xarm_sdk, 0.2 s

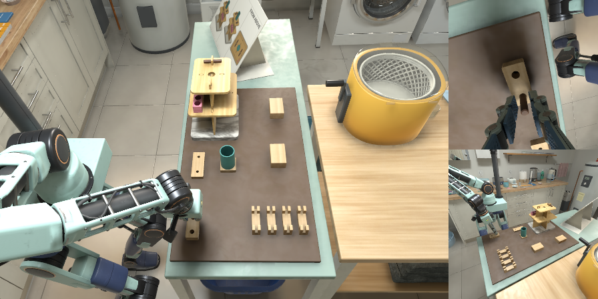R 363 -37 70, 0 27 -96, -100 0 0, 22. Base. Camera 515 -478 953, -6 61 -79, 100 3 -5
arm.set_servo_cartesian([363.5, -37.4, 70.4, 179.7, 16.0, -90.0])
arm.set_gripper_position(134)
base.move(0.0, 0.0, 0.0)

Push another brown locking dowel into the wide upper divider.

arm.set_servo_cartesian([363.3, -37.4, 71.0, 180.1, 15.8, -89.9])
base.move(-0.1, 0.1, 0.0)
